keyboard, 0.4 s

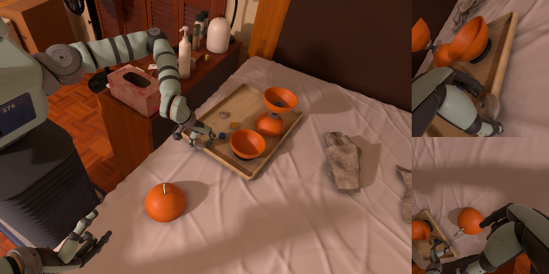R -164 484 188, 52 0 85, 15 98 -10, 45, tips 13 0 105, 13 78 106, 5 37 63. L 41 662 572, 0 100 0, -97 0 -24, 53, tips 13 -6 105, 17 -72 106, 3 -72 105. Base. Camera 687, 7 74 67, 100 -9 0

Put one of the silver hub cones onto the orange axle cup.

R> x1 L> f1 x7 thumb 0 -3 0 index 0 2 0 middle 0 5 0
